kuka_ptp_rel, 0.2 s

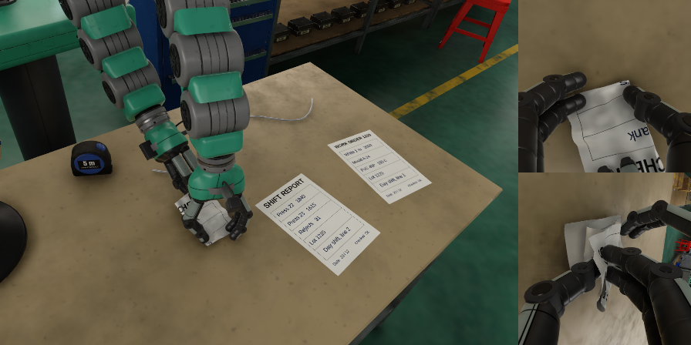R joints -24 15 0 30 34 -13 -9, 745 -28 36, 80 -3 -60, 60 -6 80, 0, tips 0 -7 147, 12 5 147, -12 5 149. L joints 0 24 -13 7 6 22 87, 823 -46 19, 20 -7 -98, -45 -89 -3, 33, tips 0 26 145, 12 -25 146, -12 -25 146. Camera 1099 -372 602, -39 60 -70, 74 66 14

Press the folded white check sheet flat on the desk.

R: PTP_REL {A1 -0.30, A2 0.03, A3 0.19, A4 0.13, A5 -0.54, A6 -0.60, A7 0.42}
L: GRIP(39.8)
